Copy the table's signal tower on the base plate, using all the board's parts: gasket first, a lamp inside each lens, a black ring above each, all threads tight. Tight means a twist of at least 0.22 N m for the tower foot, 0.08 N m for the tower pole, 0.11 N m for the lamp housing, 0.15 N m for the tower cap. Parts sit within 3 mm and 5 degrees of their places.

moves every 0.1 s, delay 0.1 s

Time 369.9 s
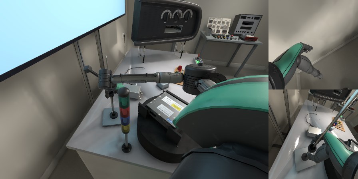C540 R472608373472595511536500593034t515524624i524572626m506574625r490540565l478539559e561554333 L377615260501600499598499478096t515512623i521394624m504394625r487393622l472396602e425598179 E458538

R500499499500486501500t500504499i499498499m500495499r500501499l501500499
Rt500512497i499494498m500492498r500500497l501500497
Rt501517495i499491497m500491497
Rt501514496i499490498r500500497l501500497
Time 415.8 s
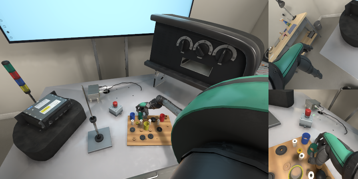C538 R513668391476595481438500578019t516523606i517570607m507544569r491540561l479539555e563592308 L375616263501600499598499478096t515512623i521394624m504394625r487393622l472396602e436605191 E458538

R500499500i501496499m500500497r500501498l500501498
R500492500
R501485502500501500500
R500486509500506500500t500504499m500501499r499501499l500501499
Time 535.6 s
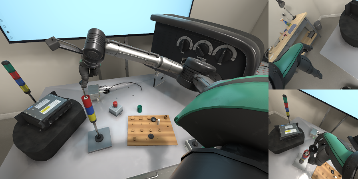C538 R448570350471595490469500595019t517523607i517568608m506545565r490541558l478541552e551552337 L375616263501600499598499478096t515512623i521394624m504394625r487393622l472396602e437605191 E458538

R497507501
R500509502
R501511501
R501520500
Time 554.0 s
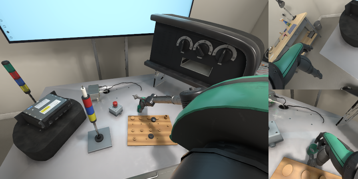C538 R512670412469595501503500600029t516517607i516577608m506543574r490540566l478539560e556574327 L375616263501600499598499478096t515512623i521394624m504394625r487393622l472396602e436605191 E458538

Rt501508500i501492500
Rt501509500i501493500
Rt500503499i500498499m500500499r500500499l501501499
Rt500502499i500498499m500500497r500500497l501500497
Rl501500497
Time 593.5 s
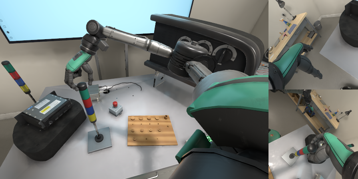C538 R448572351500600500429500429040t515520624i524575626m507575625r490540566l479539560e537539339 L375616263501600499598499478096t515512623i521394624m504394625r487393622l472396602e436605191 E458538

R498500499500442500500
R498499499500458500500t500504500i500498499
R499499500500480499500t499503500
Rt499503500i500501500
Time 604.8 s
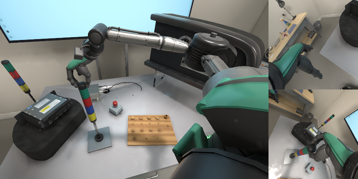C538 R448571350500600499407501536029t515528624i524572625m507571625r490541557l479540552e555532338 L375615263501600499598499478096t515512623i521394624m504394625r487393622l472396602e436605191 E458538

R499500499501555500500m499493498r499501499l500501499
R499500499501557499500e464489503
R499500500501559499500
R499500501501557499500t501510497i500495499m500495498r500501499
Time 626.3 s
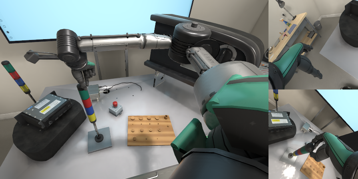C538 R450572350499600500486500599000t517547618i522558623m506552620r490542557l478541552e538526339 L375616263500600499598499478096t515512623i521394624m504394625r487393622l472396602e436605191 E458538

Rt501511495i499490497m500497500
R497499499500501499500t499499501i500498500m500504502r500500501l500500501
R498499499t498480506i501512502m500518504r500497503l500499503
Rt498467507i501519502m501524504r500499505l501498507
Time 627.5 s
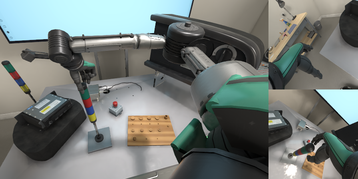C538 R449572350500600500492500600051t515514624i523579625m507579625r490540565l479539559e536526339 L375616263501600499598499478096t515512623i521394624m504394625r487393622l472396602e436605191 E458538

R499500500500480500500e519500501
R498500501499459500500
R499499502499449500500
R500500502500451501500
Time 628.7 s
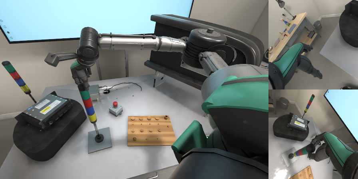C538 R448573351500600500428500569030t515525625i524572626m507568626r490540566l479539559e552530338 L375617263501600499598499478096t515512623i521394624m504394625r487393622l472396602e437605191 E458538

Rt502526491i498483495m499486494r500500497l501500497
R500500499500502500500t504534486i497479493m499482492e499497500
R501499499500510500500i497479494m499485494r500500497l501501497e494494500 Le499502501
R502499498500519499500t504533486i497478493r500500497
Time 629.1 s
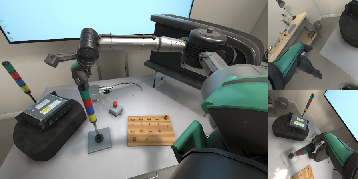C538 R448573351500600500431500573025t514527624i524570625m506564624r490540562l479539556e551529338 L375617263501600499598499478096t515512623i521394624m504394625r487393622l472396602e437605191 E458538

R502499498500525499500m500486494l500500498
R501499498500526499500t507532487i497477493r500500497l500500498
R501499499500526500500
R503499499500527500500t511531487m500485493r500501497l500501498
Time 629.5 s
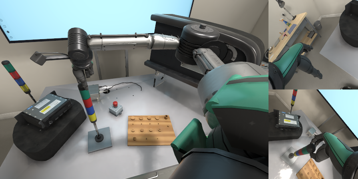C538 R449572350499600500460500592023t508529623i526569625m506565624r491540559l479540554e545527339 L375616263501600499598499478096t515512623i521394624m504394625r487393622l472396602e437605191 E458538

R503499499500527499500
R502499498500525499500t514531487m499486494l500501498e478494499
R500498498501516499500t512527489i495478493m499493497r499501499
Rt506516494i497484495m500501501
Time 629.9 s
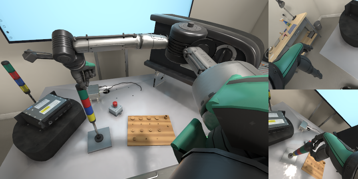C538 R450573350499600500491500600000t516542619i524562624m506551619r490541557l479541551e536526339 L375616263500600499598499478096t515512623i521394624m504394625r487393622l472396602e436605191 E458538

Rt498497501i501501500m501505502r500500501l500500501
R498500500499500500500t494479506i503514503m501511503l500499503
R499500499t496473507i502520503m500517504r501497503
Rt500469504i501523501m500520503r500499506l501497503
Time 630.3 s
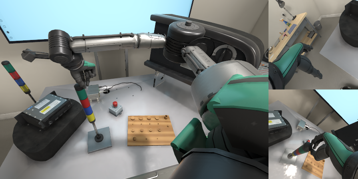C538 R449573350500600500493500600023t511530622i525571625m507564623r491541558l478540554e536525338 L375616263501600499598499478096t515512623i521394624m504394625r487393622l472396602e436605191 E458538

Rt504475501m500515502r500500504l501498503
Rt502491500i499504499r499500503l501499503
Rt501501500i498496500r500500502
Rt500505500i499495500r500500502l500500502
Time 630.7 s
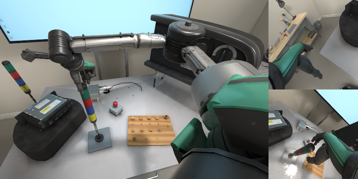C538 R449573350500600500492500600056t515510624i525584625m507578625r490540563l479538557e536525339 L375616263501600499598499478096t515512623i521394624m504394625r487393622l472396602e437605191 E458538

Rr500500502
hold
Ri500499500r500500501l500501501
hold
R500499500500497500500
R499499501500482500500
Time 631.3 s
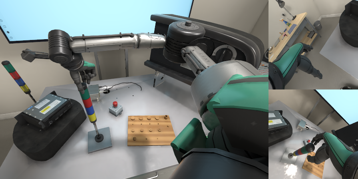C538 R449573350500600500492500600050t515514624i524579625m507579625r490540566l479539559e536526339 L375616263501600499598499478096t515512623i521394624m504394625r487393622l472396602e437605191 E458538

R498500501500465500500
R498500501500455500500
R499499501500455501500e533504498
R499499501500470501500
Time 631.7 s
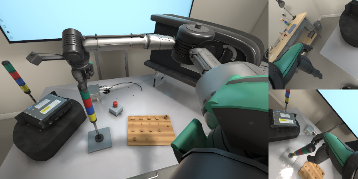C538 R448573350501600500447500585050t515514624i524579625m507579625r490540566l479539559e548528339 L375616263501600499598499478096t515512623i521394624m504394625r487393622l472396602e437605191 E458538

Rt500503500i500497500m500498500
Rt500508500i500492500m500492500
Rt500512500i500488500m500489500
Rt500511500i500488500m500489500
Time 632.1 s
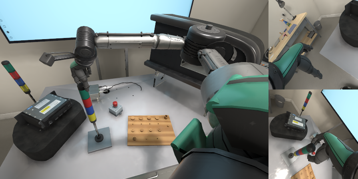C538 R448572350500600500433500574040t515519624i524574625m507574625r490540566l479539559e550528338 L375616263501600499598499478096t515512623i521394624m504394625r487393622l472396602e437605191 E458538

Rt500509500i500496500m500495500
Rt500498500m499500500
Rt501511497i498492498m499495498r500501499l500500499
Rt503525492i498484496m499488495r500500497l500500497
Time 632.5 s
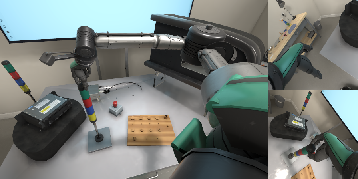C538 R448572350500600500433500574031t515524624i524571626m506568625r490540566l479539559e550528338 L375616263501600499598499478096t515512623i521394624m504394625r487393622l472396602e436605191 E458538

R501500499500501500500t504533487i497480494m500484493l501500497
R501500499500509500500t503529489i497481494m500487494r500500497
R501499499500518500500t502523493i498483495m500490497r500500497l501501498
R501499498500523500500t504524492i498482495m500489496l500501498
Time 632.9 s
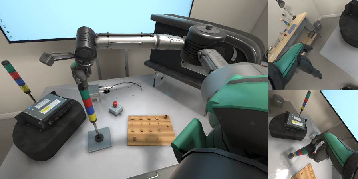C538 R448572350500600500439500579026t513527623i524570626m506566624r490540562l479539556e548527339 L375616263501600499598499478096t515512623i521394624m504394625r487393622l472396602e436605191 E458538

R502499499500523500500t506528490i497481494m500487495r500500497l500500498
R502500499500523499500t509531488i496479494m499485494l500500498
R503500499500524499500t511532487i495479493m499484493r500501497l500501498
R503499499500525499500t513532487l500501498
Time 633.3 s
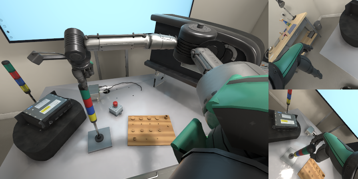C538 R449572350499600500463500593024t508528623i526568625m506566625r491540559l479540554e544527339 L375616263501600499598499478096t515512623i521394624m504394625r487393622l472396602e437605191 E458538

R503499499500523499500t514532487i495479493m500484493e481495499
R502499499500515499500t515532487r499501499l500501499
Rt511524492i497483495m499489496
Rt501507499i499494499m500499500r500501500
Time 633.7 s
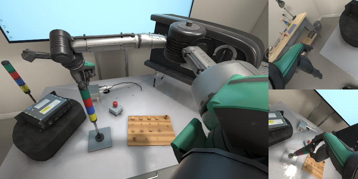C538 R449573350500600500492500600021t511530623i525569626m506562623r490541557l478541552e536525338 L375616263501600499598499478096t515512623i521394624m504394625r487393622l472396602e437605191 E458538

Rt496498500i501500500m500505501r501499501l500499501
Rt497497500m500506501
Rt498496500i500500499m500505501
Rt499496500i499500499m500504500
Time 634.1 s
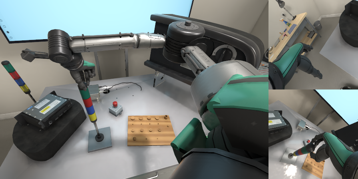C538 R449572350500600500492500600027t508527623i526572626m506566624r491541558l478541552e536525338 L375616263501600499598499478096t515512623i521394624m504394625r487393622l472396602e437605191 E458538

Rt501493500i499503499m500507500r500500501l501500501
Rt504489501i499509500m500513501r499499502l501499504
Rt505491501i498510500m500510501r499501504l500499503
Rt504494501i499504500m500505500r499500504
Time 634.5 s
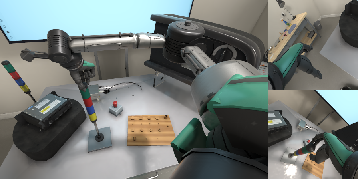C538 R449572350500600500492500600045t511518624i525579626m506577625r490540560l479540555e536525339 L375616263501600499598499478096t515512623i521394624m504394625r487393622l472396602e437605191 E458538

Rt503498501i499499500r500499503l500500502
Ri500497500r500499503
hold
Rt501500500r500500502l500500502
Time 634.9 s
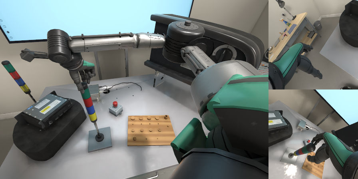C538 R449572350500600500492500600050t515514625i524580625m506579625r490539565l478540558e536525339 L375616263501600499598499478096t515512623i521394624m504394625r487393622l472396602e437605191 E458538

Rr500501502
hold
Rl501500501
R501499500 L500498499
R507491500 L497490497
R515482500 L493479493
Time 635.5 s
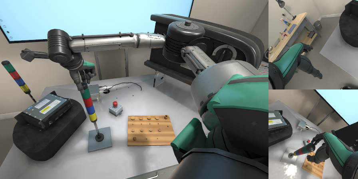C538 R450571350500600500492500600050t515514625i524580625m506579625r490540566l479540559e537525339 L375615262501600499598499478096t515512623i521394624m504394625r487393622l472396602e436605191 E458538

R527476501 L489465490
R538477501 L486457487
R545483500 L485454486
R546490499 L486457487
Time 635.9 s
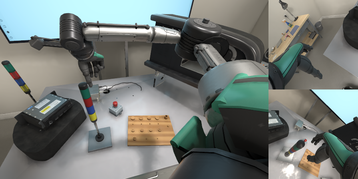C538 R464563350500600500492500600050t515514625i524580625m506579625r490540566l479540559e550524338 L369599258501600499598499478096t515512623i521394624m504394625r487393622l472396602e429602195 E458538

R538495498 L489466490
R526498498 L492476493
R513500498 L496488496
hold
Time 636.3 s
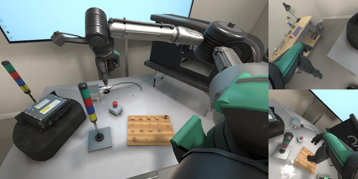C538 R475561350500600500492500600050t515514625i524580625m506579625r490540566l479540559e561525336 L366589254500600499598499478096t515512623i521394624m504394625r487393622l472396602e422598198 E458538

L499500500
hold
hold
hold
R499500498499499500500
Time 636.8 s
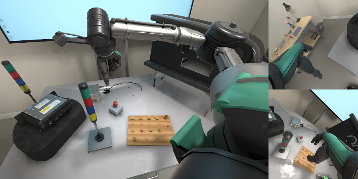C538 R475562349500600500492500600050t515514625i524580625m506579625r490540566l479540559e561525336 L366589254501600499598499478096t515512623i521394624m504394625r487393622l472396602e422598198 E458538

R497502496498497499500
R496503494498495498500
R495504492497493498500e498506502
R494504489496491498500e496508502
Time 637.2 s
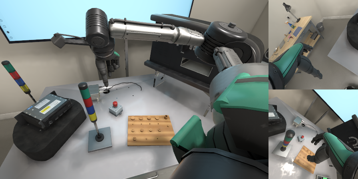C538 R474563347502600497486503599050t515514625i524580625m506579625r490540566l479540559e561526336 L366589254501600499598499478096t515512623i521394624m504394625r487393622l472396602e423598198 E458538

R494506487495490497500e495511503
R494507485494488497500e494512502
R493506484493486497500e495514502 Le498500499
R493508483493485497500e495518502 Le499501498
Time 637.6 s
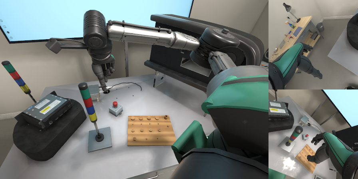C538 R472565341508599490470512595050t515514625i524580625m506579625r490540566l479540559e558530337 L366588254501600499598499478096t515512623i521394624m504394625r487393622l472396602e422598198 E458538

R493506482493484498500e496519502
R494508480492483498500e495520501
R496508480491482499500e496524500
R496506481491481500500e498524499
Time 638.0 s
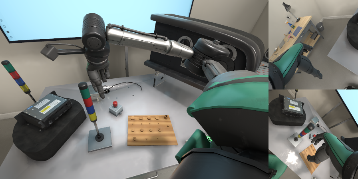C538 R470568334514598483452521585050t515514625i524580625m506579625r490540566l479540559e556537338 L366589254501600499598499478096t515512623i521394624m504394625r487393622l472396602e422599197 E458538

R498509481490480500500e498529498
R499505483490480502500e499529496
R502506485490480503500e502529494
R504506487490480504500e503531492
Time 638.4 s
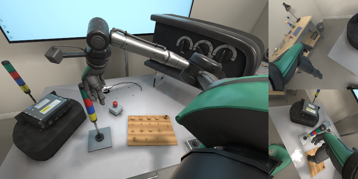C538 R469571326519595474428531561050t515514625i524580625m506579625r490540566l479540559e556551336 L366589254501600499598499478096t515512623i521394624m504394625r487393622l472396602e422598197 E458538

R506506489491480505500e505533490
R508506492491481506500e507534487
R511508496492483507500e510532485
R514508499492484508500e513531482
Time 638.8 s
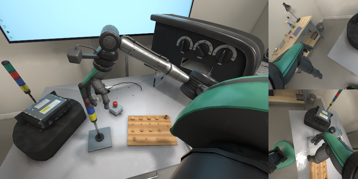C538 R473574322519593467412531536050t515514625i524580625m506579625r490540566l479540559e559564331 L366589254501600499598499478096t515512623i521394624m504394625r487393622l472396602e422598197 E458538

R517509501493486509500e515531480
R520510504494487510500e517529477
R523512506495489510500e519527475
R527513509497490510500e521523474
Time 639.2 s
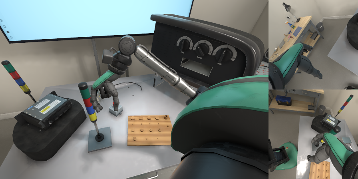C538 R480578323512592462403520516050t515514625i524580625m506579625r490540566l479540559e566576322 L366589254501600499598499478096t515512623i521394624m504394625r487393622l472396602e422598197 E458538

R530514510498492509500e522520472
R532515511499493509500e523517471
R534514511500495508500
R537515510502496507500
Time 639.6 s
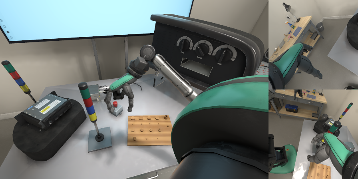C538 R492584328503592462400506506050t515514625i524580625m506579625r490540566l479540559e575583310 L366589254501600499598499478096t515512623i521394624m504394625r487393622l472396602e422598197 E458538

R539515510503497506500e525506470
R540514509504497505500e525501471
R541513508505498503500e525498472
R541511506505498502500e523496473
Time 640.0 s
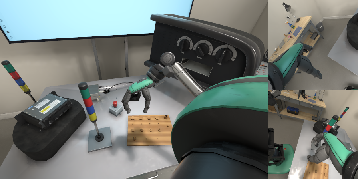C538 R508589332497594467400498503050t515514625i524580625m506579625r490540566l479540559e585585297 L366589254501600499598499478096t515512623i521394624m504394625r487393622l472396602e422598197 E458538

R540509505506499501500e522494474
R538507505506499500500e520491477
R536505504506499500500e519490478
R534504503506498499500e517489480
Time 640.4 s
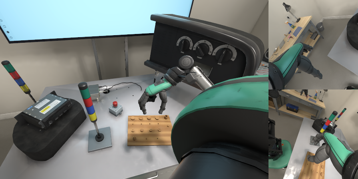C538 R524593334496597475400496501050t515514625i524580625m506579625r490540566l479540559e594582287 L366589254501600499598499478096t515512623i521394624m504394625r487393622l472396602e422598198 E458538

R532503502506498498500e515489482
R528501501505499498500e513489484
R525500500504499498500e511490486
R521499500504499498500e509491489
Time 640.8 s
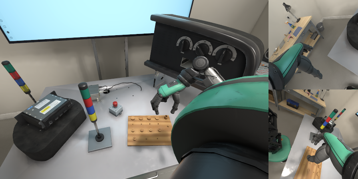C538 R536594335498598482400498499050t515514625i524580625m506579625r490540566l479540559e599578280 L366589254501600499598499478096t515512623i521394624m504394625r487393622l472396602e422598197 E458538

R517499500503499498500e508492492
R513499500502499499500e506494494
R509499501502499499500e504496496
hold
